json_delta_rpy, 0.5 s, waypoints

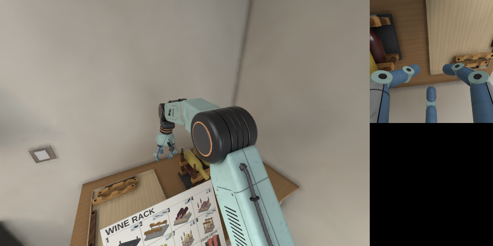R 590 20 284, 9 13 -99, 52 84 16, 44, tips 0 -30 147, 26 15 147, -26 15 146. Base. Camera 50 169 743, 80 -41 -44, -45 -89 0

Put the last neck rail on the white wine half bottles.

{"arm": {"position": {"x": 88.7, "y": 47.9, "z": -58.5}, "rotation": {"roll": 6.5, "pitch": 4.8, "yaw": -39.0}, "grip": 0.32, "thumb": {"thumb_x": 0.0, "thumb_y": -0.6, "thumb_z": 0.1}, "index": {"index_x": 0.9, "index_y": 0.7, "index_z": 0.1}, "middle": {"middle_x": -0.1, "middle_y": 0.0, "middle_z": -0.1}}}
